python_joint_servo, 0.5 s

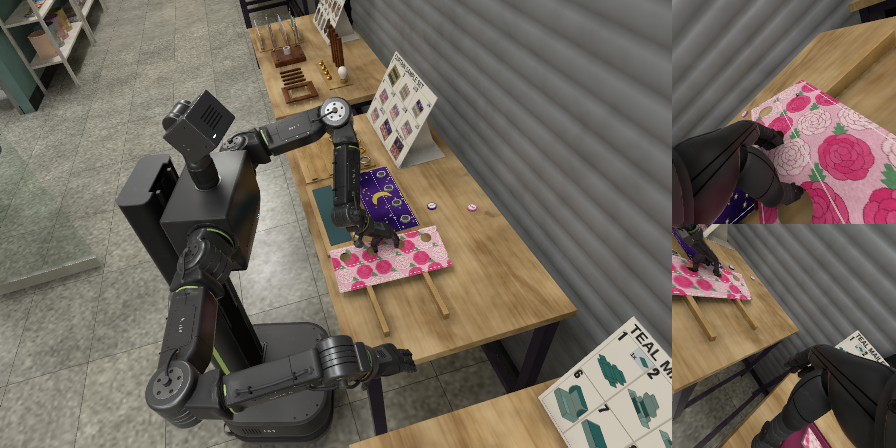R joints 114 88 -105 100 107 -65 -25, 470 -421 197, 0 0 -100, 82 57 0, 81, tips 13 -10 103, 18 89 104, 3 89 105, -11 90 102, -24 88 86. L joints 103 19 -127 116 50 -74 127, 481 64 28, 2 0 -100, -96 -28 -2, 32, tips 13 -17 104, 20 -64 105, 5 -59 104, -8 -35 48, -18 -35 43. Torso joints 694. Base. Camera 499 -860 1065, -12 71 -70, 99 4 -13
right.servo_j([1.994, 1.541, -1.827, 1.747, 1.870, -1.136, -0.430])
right.gripper.move(0.081)
right.move_thumb(0.013, -0.010, 0.103)
right.move_index(0.018, 0.089, 0.104)
right.move_middle(0.003, 0.089, 0.105)
right.move_ring(-0.011, 0.090, 0.102)
right.move_little(-0.024, 0.088, 0.086)
left.servo_j([1.806, 0.335, -2.221, 2.022, 0.879, -1.287, 2.210])
left.gripper.move(0.032)
left.move_thumb(0.013, -0.017, 0.104)
left.move_index(0.020, -0.064, 0.105)
left.move_middle(0.005, -0.059, 0.104)
left.move_ring(-0.008, -0.035, 0.048)
left.move_little(-0.018, -0.035, 0.043)
torso.move(0.694)
base.move(0.000, 0.000, 0.000)

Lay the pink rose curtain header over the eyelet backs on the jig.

right.servo_j([1.998, 1.539, -1.823, 1.745, 1.871, -1.144, -0.428])
left.servo_j([1.900, 0.343, -2.211, 2.059, 0.965, -1.277, 2.184])
left.gripper.move(0.017)
left.move_thumb(0.014, -0.024, 0.103)
left.move_index(0.019, -0.059, 0.105)
left.move_middle(0.005, -0.060, 0.104)
left.move_ring(-0.008, -0.035, 0.047)
torso.move(0.691)
